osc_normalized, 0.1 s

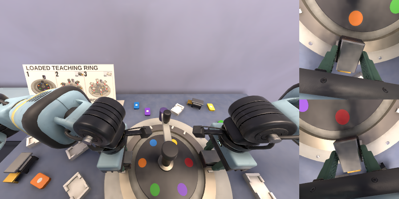R 336 -208 82, 0 0 -100, 100 1 0, 47. L 334 91 82, 0 0 -100, -100 -1 0, 47. Base. Head 0 41. Camera 214 0 449, 75 0 -66, 0 -100 0

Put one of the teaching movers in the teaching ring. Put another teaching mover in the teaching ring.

[0.000, -0.002, -0.039, 0.005, -0.007, 0.002, 0.29, 0.003, 0.005, -0.040, 0.000, 0.004, -0.007, 0.31, 0.000, 0.000, 0.000, 0.000, 0.000]
